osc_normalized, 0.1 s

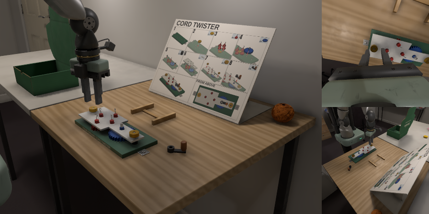R 416 40 74, 0 0 -100, 33 -95 0, 34. Camera 49 -727 383, 59 72 -38, 77 -64 -2

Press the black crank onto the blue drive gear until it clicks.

[0.018, -0.122, 0.050, 0.001, -0.002, 0.210, 0.39]
